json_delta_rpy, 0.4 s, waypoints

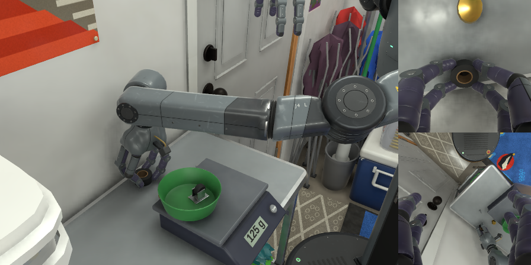R 427 -155 384, 0 0 -100, 0 100 0, 151, tips 22 -87 176, 22 87 176, -22 87 176, -22 -87 176. L 809 -27 22, 12 -9 -99, 84 54 5, 28, tips 23 22 175, 22 -24 175, -22 -23 175, -22 23 175. Camera 780 714 636, -14 -82 -55, -99 17 0

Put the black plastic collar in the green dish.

{"right": {"position": {"x": 0.2, "y": -0.1, "z": -0.1}}, "left": {"position": {"x": -3.6, "y": 3.1, "z": 31.8}, "rotation": {"roll": -0.1, "pitch": -0.1, "yaw": 0.0}, "grip": 0.09, "thumb": {"thumb_x": -0.6, "thumb_y": -11.5, "thumb_z": -3.6}, "index": {"index_x": 0.0, "index_y": 17.5, "index_z": -5.5}, "middle": {"middle_x": 0.0, "middle_y": 17.1, "middle_z": -6.5}, "ring": {"ring_x": 0.0, "ring_y": -16.8, "ring_z": -6.0}}}
